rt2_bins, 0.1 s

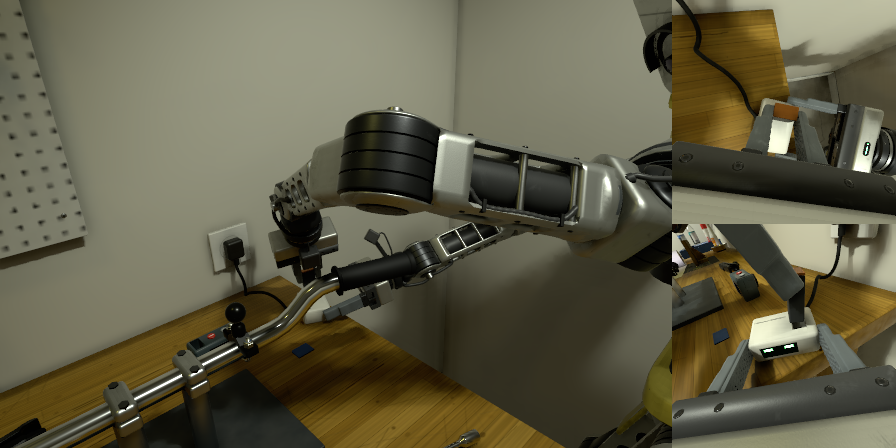R 507 319 920, 41 88 -25, 91 -42 0, 75. L 531 336 980, 37 -28 -89, -40 -91 12, 25. Camera -69 749 1370, 72 -59 -37, -65 -76 -6

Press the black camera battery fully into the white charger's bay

0 128 128 128 128 128 128 104 128 128 127 128 128 128 255
